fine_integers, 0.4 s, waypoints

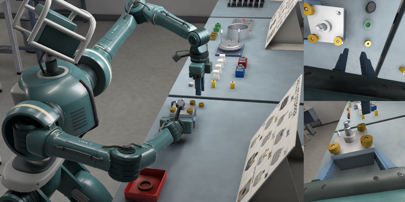R 398 218 27, -4 95 -30, 100 5 0, 84. L 446 325 98, 0 0 -100, 9 100 0, 30. Base. Camera 798 -1342 943, -28 84 -46, 96 28 -7
39759,21800,2748,-13864,-14536,-10231,8388,44553,32516,9773,-1342,-31378,69,2960,0,0,0

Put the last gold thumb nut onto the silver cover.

39747,21779,2763,-13846,-14534,-10285,7388,44131,36218,8793,11877,-29072,1,2959,-1,-8,0
